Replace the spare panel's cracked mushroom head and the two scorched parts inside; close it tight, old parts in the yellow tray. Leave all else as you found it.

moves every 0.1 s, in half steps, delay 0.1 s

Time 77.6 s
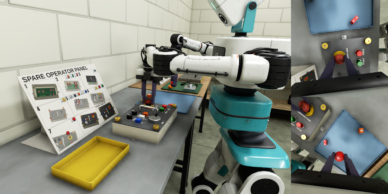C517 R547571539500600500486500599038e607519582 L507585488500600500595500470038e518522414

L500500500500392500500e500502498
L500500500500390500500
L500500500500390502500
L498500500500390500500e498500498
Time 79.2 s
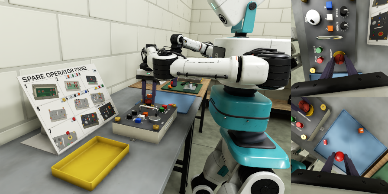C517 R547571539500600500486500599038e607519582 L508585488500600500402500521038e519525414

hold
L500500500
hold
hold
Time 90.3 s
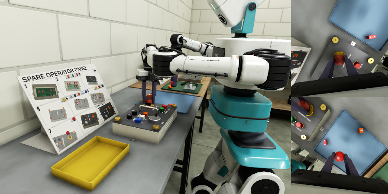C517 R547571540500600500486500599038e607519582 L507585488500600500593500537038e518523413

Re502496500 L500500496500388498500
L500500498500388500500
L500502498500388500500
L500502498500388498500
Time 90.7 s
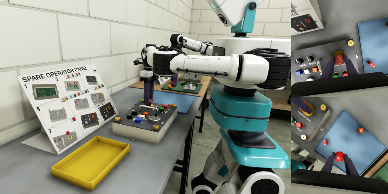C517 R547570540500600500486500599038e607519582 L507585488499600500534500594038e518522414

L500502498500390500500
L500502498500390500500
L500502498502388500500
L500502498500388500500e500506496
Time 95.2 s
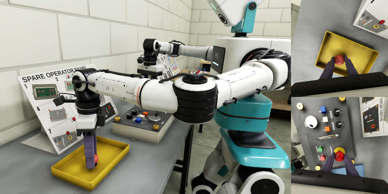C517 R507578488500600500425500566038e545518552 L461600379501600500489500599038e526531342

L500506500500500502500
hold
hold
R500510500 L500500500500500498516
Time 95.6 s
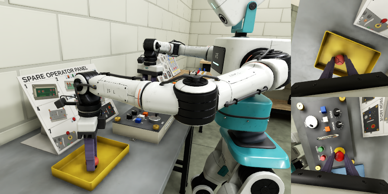C517 R508578488500600500425500566038e545518552 L461601379500600500489500599038e527532342

R502520500
R502522500
R500518500
R500514500
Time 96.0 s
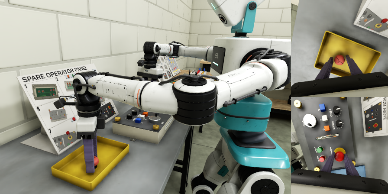C517 R508582488500600500425500566038e545519552 L461601379500600500489500599054e526532342

R500514500
hold
hold
hold
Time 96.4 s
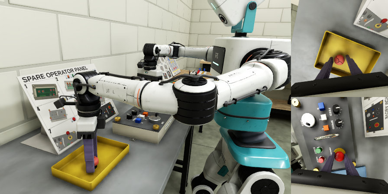C517 R508584488500600500425500566038e545521553 L461601379500600500489500599054e526532342

R500504500500544500500 L500476500
R500504500500590500500 L500450500
R500504500500610500500e500496502 L500424502
R500504500500612500500 L506412506500504500497
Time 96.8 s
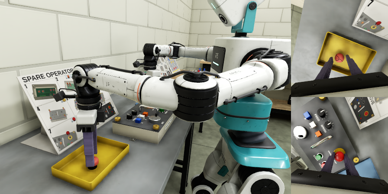C517 R508584488500600500459500591038e545521553 L462594379500600500489500599054e526530342

R500504498500610500500 L527424523500516500500
R500504498500610500500 L551454542500528500505
R500504498500610500500 L561478552500534500500
R500504498500610500500e500498502 L564494556500536498504e506494490
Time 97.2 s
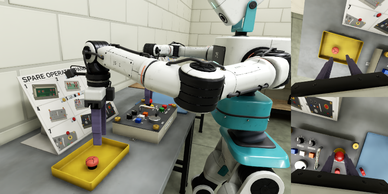C517 R508584488500600500540500592038e545520553 L469579386499600500504500600049e527524340

R500504498500610500500 L566502558500536496500
R500504498500610500500 L566500556500536498497
R500504498500610500500 L566500558502536498500
R500504498500610500500 L566502556502536498500
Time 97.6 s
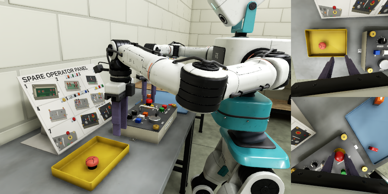C517 R508584488500600500594500533038e545520553 L484579398499600499531501595044e528524338

R500504498498612500500e502496502 L566502556500536498500
R500504498498612500500 L566502556500536498495
R500504498500610500500 L566502556500536498500
R500502498500610500500 L566500556500536498500
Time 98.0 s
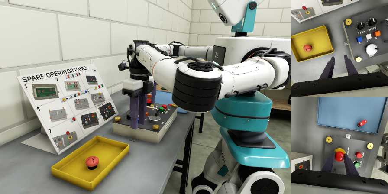C517 R508584488500600500588500453038e546519553 L498579410499600500556501583039e526524341

R500502498498610500500 L562500554500536498500
R500502498500610500500 L559502550502532498497
R500502498500610500500e500496500 L545508539502524498500
R500502498498610500500 L527514525500516500500
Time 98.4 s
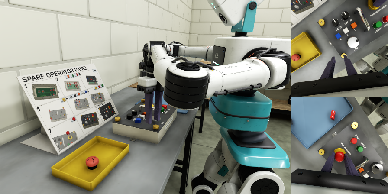C517 R508584488500600500525500403038e545520552 L512580421500600500575500566036e522525347

R500502498500610500500 L514510510
R500502498500610500500
R500502498498610500500e502496502 L500500500502500498500
R500502500500610500500
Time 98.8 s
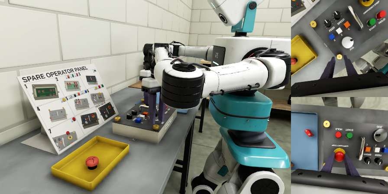C517 R508584488500600500445500416038e545519553 L514581423500600500578501563036e521526350

R500502500500608500500
R500502500500608500500
R500502500500610500500
R500502500500602500516
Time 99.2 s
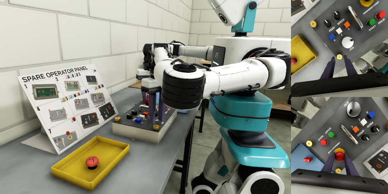C517 R508584488500600500401500483038e545518553 L514581423500600500578500563036e521527349

R500502500500564500500e502494502
Le500496498
hold
R500502500500492500500 L498500500500506500500
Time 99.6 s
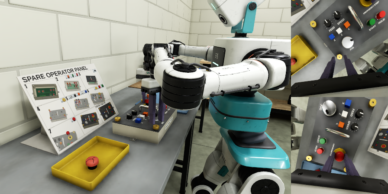C517 R508584488500600500402500522044e546518553 L514581423500600500578500563036e521526349

R500500500500452500500 L500500500500532500500
R500498500500412500500 L500500500500560500500
R500500500500394500500 L500500502500572500500
R500500500500390502500 L500500502500576500500
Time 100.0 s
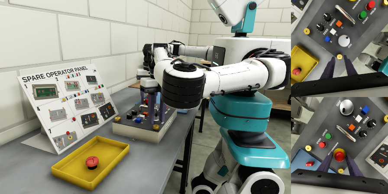C517 R508584488501600500403501478054e545518553 L514581423500600500593500536036e521526349

R498500500500388502500 L500500500500576502500
R500500500500388500500 L500500498500576502500
R500500500500390500500 L500500498500574500500
R500500500500390500500 L500500500500574500500e500494500
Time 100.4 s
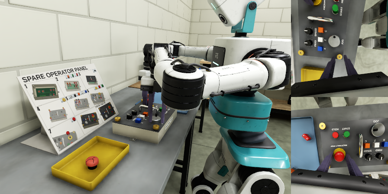C517 R508584488500600500452500412054e546519553 L514581423500600500598500480036e521527349

R500500500500390500500 L500500500500576500500
R500500500500390500500 L500500500500576500500
R500500500500388500500e500498500 L500500500500576500500
R500500500500388500500 L500500500500576500500
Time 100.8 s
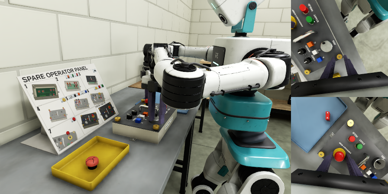C517 R508584488500600500532500405054e545520553 L514581423500600500571500430036e521526349

R500500500500390500500 L500500500500576500500
R500500500500390500500 L500500500500574500500
R500500500500390500500 L500500500500574500500
R500500500500398500460 L500500500500576500500
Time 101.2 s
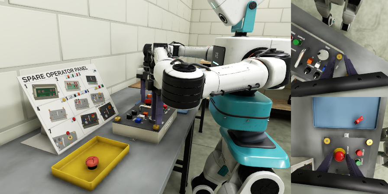C517 R508584488500600500592500461054e545520553 L514581423500600500522500402036e521526350

R500500500500436500460 L500500500500576500500
R500500500500478500460 L500502500500576500500
R500500500500498500460 L500502500500576500500e500494498
R500500500500508500490e502494502 L500500500500574500500
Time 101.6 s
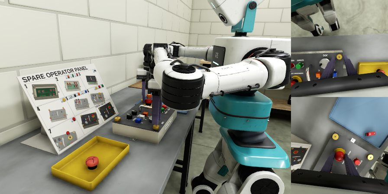C517 R508584488500600500600500499038e545520553 L514581423500600500465500406036e521527350

R500500500500546500490e500490500 L500498500500574500500
R500500500500588500490 L500498500502576500500
R500500500500608500500 L500500500502576500500
R500500500500610500500 L500502500500570500500
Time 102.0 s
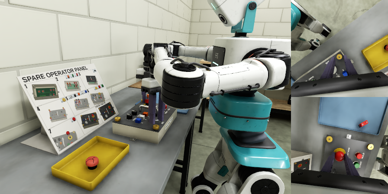C517 R508584488500600500590500456038e545519553 L514581423500600500420500440036e521526349

R500500500500610500500 L500500500500544500500
R500500500500612500500
R500500498500612500500 L500500500
R502500498500610500500
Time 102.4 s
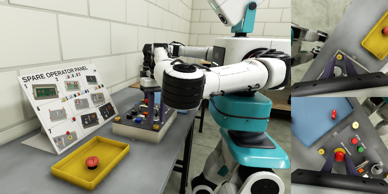C517 R508584488500600500527500404038e545519553 L514581423500600500407500463036e521527349

R502500498500610500500e502490502
R502500498500612500500
R502500498500612500500
R500500498500610500500
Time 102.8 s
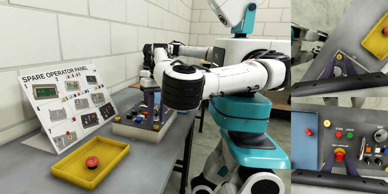C517 R508584488500600500446500416038e546518553 L514581423500600500407500463036e521527349

R500500498500610500500
R500500498500610500500
R500500498500610500500
R500500498500604500516
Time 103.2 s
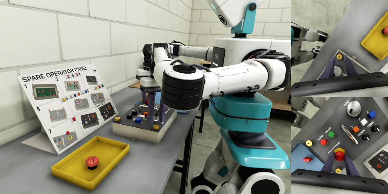C517 R508584488500600500402500483038e546518553 L514581423500600500407500463036e521527349

R500500498500564500500
R500500498500522500500
hold
hold
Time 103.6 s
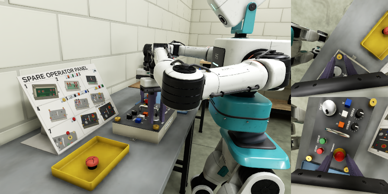C517 R508584488500600500402500522054e546518553 L514581423500600500407500463036e521527349

hold
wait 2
R500498500500454500500
R500498500500406500500
R500500500500390500500e500496500
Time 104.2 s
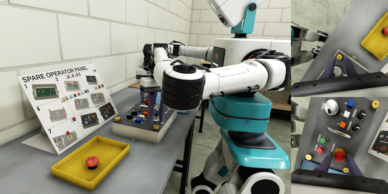C517 R508584488500600500400500508054e545519552 L514581423500600500407500463036e521527349

R500502500500390500500
R500500500500390500500
R500500500500390500500
R500500500500388500500
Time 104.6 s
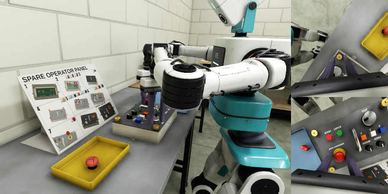C517 R508584488500600500427500432054e545518552 L514581423500600500407500463036e521527349

R500500500500388500500
R500500500500390500500
R500500500500390500500
R500500500498390500500e502498502
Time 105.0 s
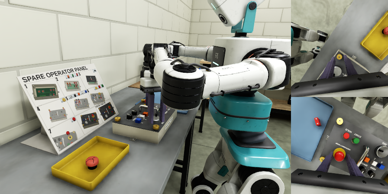C517 R508584488500600500502500400054e545519552 L514581423500600500407500463036e521527349

R500500500498390500500
R500500500500390500500
R500500500500388500500
R500500500500388500500
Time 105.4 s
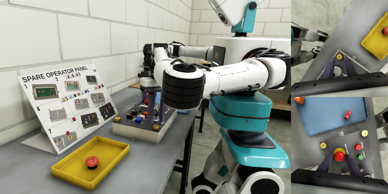C517 R508584488500600500575500434054e545520553 L514581423500600500407500463036e521527349

R500500500500390500500
R500500500500390500500
R500500500500390500500e502496502
R500500500500390500500
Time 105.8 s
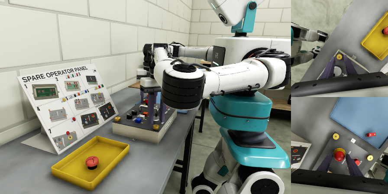C517 R508584488500600500599500512054e545520553 L514581423500600500407500463036e521527349

R500500500500390500500
R500500500500390500500
R500500500500388500500
R500500500500388500500
